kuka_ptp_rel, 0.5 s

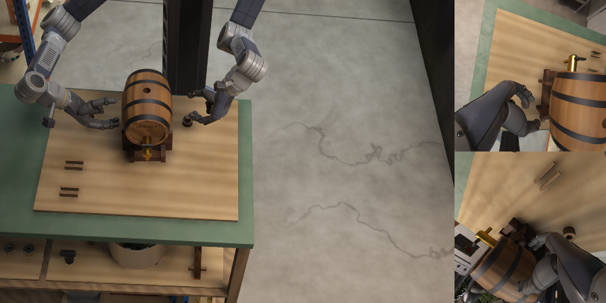R joints 71 54 -58 64 97 -110 84, 444 -327 136, 3 100 0, -1 0 -100, 80, tips 15 -1 124, 24 94 125, 6 94 125, -10 40 66, -21 39 59. L joints -38 50 27 73 10 -116 56, 459 -102 144, -58 -66 -48, -59 -7 81, 39, tips 15 -20 124, 23 -74 125, 6 -74 125, -10 -40 66, -22 -40 60. Torso joints 564. Base. Camera 1606 -399 1543, -56 20 -80, 22 97 9

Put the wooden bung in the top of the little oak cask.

R: GRIP(79.7)
L: PTP_REL {A1 0.27, A2 -2.81, A3 -7.52, A4 6.36, A5 -2.76, A6 1.38, A7 -11.35}
L: GRIP(39.3)
